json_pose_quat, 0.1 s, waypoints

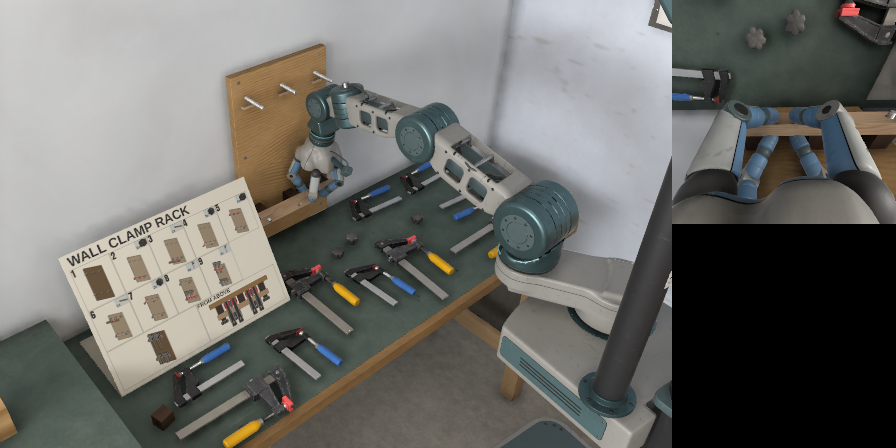R 780 183 133, 18 3 -98, 62 77 14, 27, tips 0 -22 157, 23 0 157, 0 24 157, -25 0 157. Base. Camera -412 940 1119, 65 -45 -61, -57 -82 0
{"arm": {"position": [0.780, 0.183, 0.133], "rotation": [0.081, 0.333, 0.938, 0.044], "gripper": 0.027, "thumb": [0.000, -0.022, 0.157], "index": [0.023, 0.000, 0.157], "middle": [0.000, 0.024, 0.157], "ring": [-0.025, 0.000, 0.157]}, "base": [0.000, 0.000, 0.000]}

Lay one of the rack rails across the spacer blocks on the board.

{"arm": {"rotation": [0.129, 0.330, 0.932, 0.070], "gripper": 0.030, "thumb": [0.000, -0.023, 0.156], "index": [0.024, 0.000, 0.157], "middle": [0.000, 0.025, 0.157], "ring": [-0.026, 0.000, 0.156]}}
